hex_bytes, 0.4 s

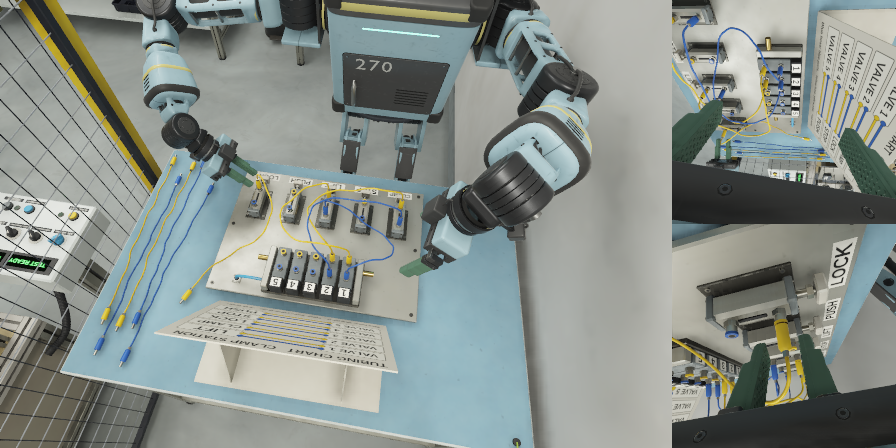R -226 816 637, 69 71 -11, 17 -1 99, 28. L 149 565 305, -35 93 14, -40 -1 -92, 110. Base. Camera 911, 1 86 51, 100 -1 0

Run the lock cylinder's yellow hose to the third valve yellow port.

6577EB55571AA086EBBDD80080080080080080000E800800800
